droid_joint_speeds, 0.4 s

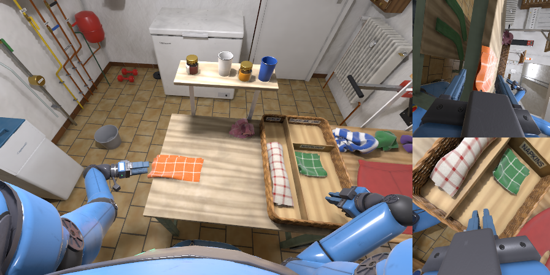R joints 54 -1 122 26 -112 -92, 360 -444 135, 40 15 -91, 73 -65 21, 12. L joints 47 22 43 62 -102 -39, 471 347 6, 38 -87 -33, 0 -36 93, 68. Torso joints 701. Base. Head 6 54. Camera 103 7 817, 58 6 -81, 10 -99 0

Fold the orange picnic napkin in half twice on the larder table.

[0.00, 0.00, 0.00, 0.00, 0.00, 0.00, 0.87, -0.11, -0.05, 0.00, 0.09, 0.11, 0.02, 0.43, 0.000, 0.000, 0.000, 0.000, 0.00, 0.00]
